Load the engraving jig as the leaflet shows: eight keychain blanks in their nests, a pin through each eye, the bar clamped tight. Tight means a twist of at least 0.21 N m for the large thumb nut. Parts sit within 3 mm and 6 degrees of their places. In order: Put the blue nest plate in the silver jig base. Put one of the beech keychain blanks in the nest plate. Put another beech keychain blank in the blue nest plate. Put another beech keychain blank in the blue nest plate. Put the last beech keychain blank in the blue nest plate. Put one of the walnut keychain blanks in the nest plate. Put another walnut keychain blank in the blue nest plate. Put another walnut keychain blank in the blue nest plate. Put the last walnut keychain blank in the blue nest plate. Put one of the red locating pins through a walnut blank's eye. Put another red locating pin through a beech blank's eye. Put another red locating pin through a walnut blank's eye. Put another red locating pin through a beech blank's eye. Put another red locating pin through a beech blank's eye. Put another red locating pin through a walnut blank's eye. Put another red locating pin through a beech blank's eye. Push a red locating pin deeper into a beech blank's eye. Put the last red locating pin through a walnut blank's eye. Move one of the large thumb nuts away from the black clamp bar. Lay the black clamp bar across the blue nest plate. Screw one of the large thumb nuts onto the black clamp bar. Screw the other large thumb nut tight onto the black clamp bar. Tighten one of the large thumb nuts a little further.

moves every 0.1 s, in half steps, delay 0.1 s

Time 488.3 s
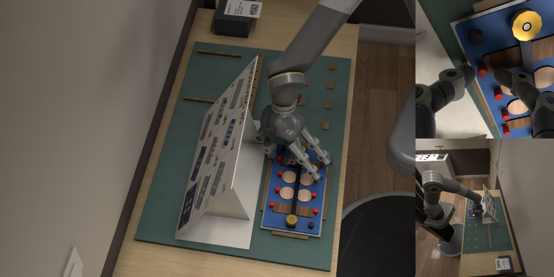C552 R528857516506599489588489453022t500476676i530625657m500521678r470625657e591717548

R500472500
R505466497
R515462493
R525464487
R518478491
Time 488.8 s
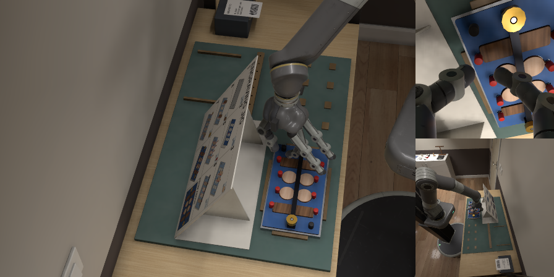C552 R530848515506599489588490453022t500476676i530625657m500521678r470625657e598713546

hold
R498500501
hold
R501498497t500496500m500505500
R500490496503496501500t500487500m500513500
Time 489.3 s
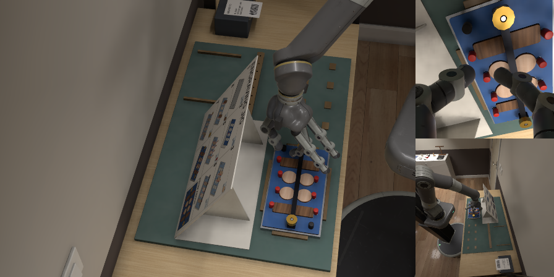C552 R532847515506599489588489453022t500476676i530625657m500522678r470625657e601711544

R499478494504488500500t500480500m500520500
R497460480507472500500t500475500m500525500
R496448470512458500500t500472500m500527500
R496452470513460502500t500471500m500527500
R497468476508470502500t500470500m500527500
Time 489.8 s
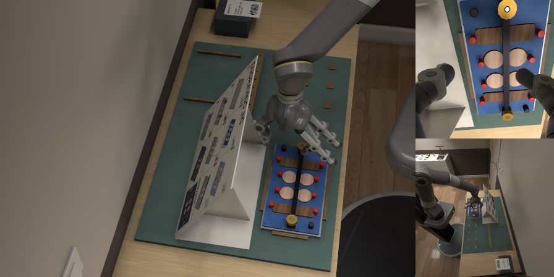C552 R531837509507600497597493475084t500446677i530625657m500554679r470625657e605709539

R499484487504484500500t500471499m500527499
Rt500476500m500524499
Rt500487500
hold
Rt500495498
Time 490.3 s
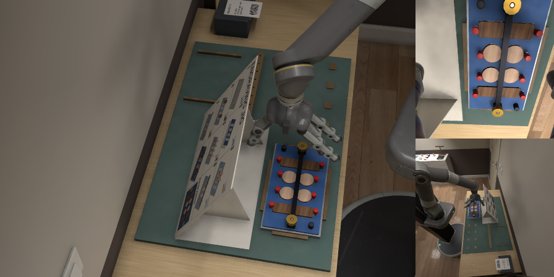C552 R531834507507600501599494485152t500412677i530625657m500590678r470625657e606708537

Rt500496499
Rt500496499
hold
hold
hold
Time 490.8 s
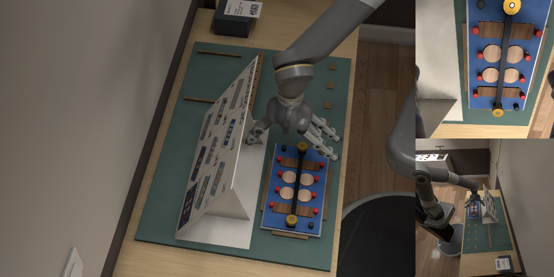C552 R531834507507600501599493485152t500407676i530625657m500591678r470625657e606708537

hold
hold
hold
hold
hold
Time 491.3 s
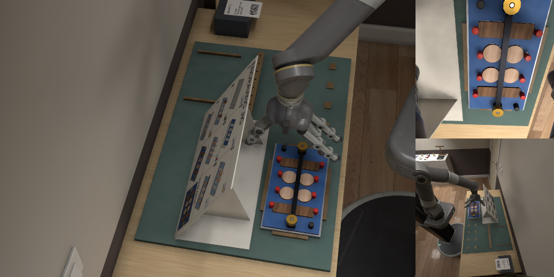C552 R531834507507600501599493485152t500407676i530625657m500591678r470625657e606708537

done
